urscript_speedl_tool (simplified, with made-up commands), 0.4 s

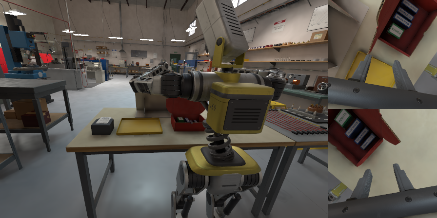R 406 235 1044, -20 97 12, 46 -1 89, 46. L 42 230 1042, 22 98 5, 39 -4 -92, 46. Base. Camera 485, 1 32 95, 100 -5 0

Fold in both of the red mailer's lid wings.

right: speedl(in_tool([0.063, 0.024, -0.002, 0.19, -0.03, -0.51]), a=5)
right: rq_move(149)
left: speedl(in_tool([0.024, -0.090, 0.008, -0.23, 0.05, 0.38]), a=5)
left: rq_move(148)
set_base([0.000, 0.000, 0.000])
